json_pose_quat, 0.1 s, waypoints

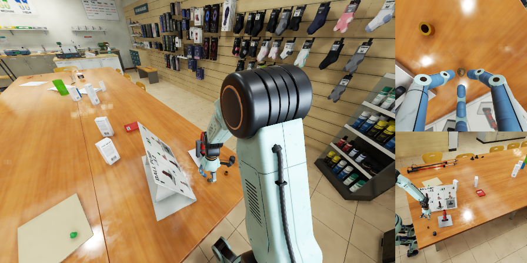R 324 -173 47, 0 0 -100, -13 99 0, 28, tips 0 -22 146, 19 11 146, -19 11 146. Base. Camera 48 152 650, 61 -53 -59, -66 -75 0
{"arm": {"position": [0.324, -0.173, 0.047], "rotation": [0.001, -0.064, 0.998, -0.002], "gripper": 0.028, "thumb": [0.000, -0.022, 0.146], "index": [0.019, 0.011, 0.146], "middle": [-0.019, 0.011, 0.146]}, "base": [0.000, 0.000, 0.000]}

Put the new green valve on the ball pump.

{"arm": {"position": [0.336, -0.144, 0.104], "rotation": [0.001, -0.060, 0.998, 0.001], "gripper": 0.030, "thumb": [0.000, -0.023, 0.146], "index": [0.020, 0.011, 0.146], "middle": [-0.019, 0.012, 0.146]}}
